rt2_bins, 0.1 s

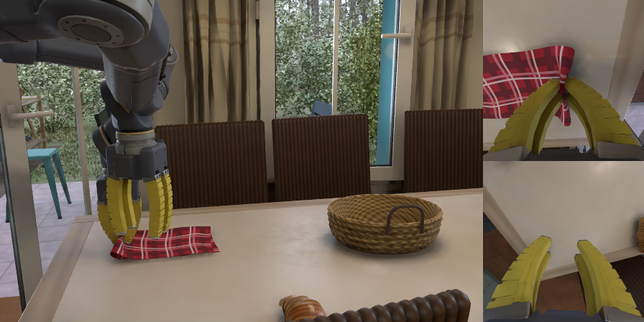R 420 -130 921, 0 0 -100, 90 -43 0, 46. L 345 143 797, 0 0 -100, -100 -4 0, 2. Camera 503 -939 1225, 11 97 -22, 99 -12 -2

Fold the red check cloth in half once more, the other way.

0 128 128 128 128 128 128 152 123 128 126 128 128 128 253
